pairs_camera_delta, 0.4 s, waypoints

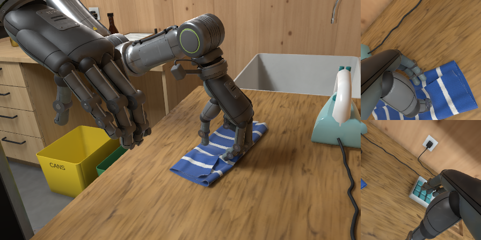R -114 3 443, 7 90 43, 91 12 -40, 114, tips 18 -13 147, 25 124 148, 5 125 149, -15 125 145, -33 123 122. L 84 58 720, -21 78 59, -85 -44 29, 40, tips 18 -27 148, 28 -85 150, 8 -85 149, -12 -48 78, -25 -46 71. Camera 410, -7 -90 -43

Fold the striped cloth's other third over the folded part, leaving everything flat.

R: position x=+0 y=-1 z=+1 rotation rx=+0.0 ry=+0.0 rz=+0.0 | L: position x=-16 y=+9 z=+8 rotation rx=+0.3 ry=-0.7 rz=-0.3 grip=-1 thumb thumb_x=+0 thumb_y=+0 thumb_z=+0 index index_x=+0 index_y=+0 index_z=+0 middle middle_x=+0 middle_y=+0 middle_z=+0 ring ring_x=+0 ring_y=+0 ring_z=+0 little little_x=+0 little_y=+0 little_z=+0
